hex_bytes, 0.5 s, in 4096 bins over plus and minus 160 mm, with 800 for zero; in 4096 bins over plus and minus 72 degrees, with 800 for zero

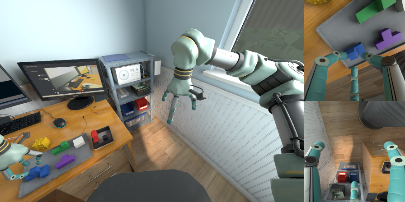R 105 297 330, 0 100 0, -100 0 -6, 142, tips 0 -82 147, 71 41 147, -71 41 147. L -562 526 182, 0 100 0, 79 0 61, 39, tips 0 27 147, 24 -14 146, -24 -13 146. Base. Camera 612, 0 62 79, 100 0 0

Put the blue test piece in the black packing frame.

8008008008008008000008008008008008008008008008007FC7F196D800800800B9F800800800800800800800800800800800800
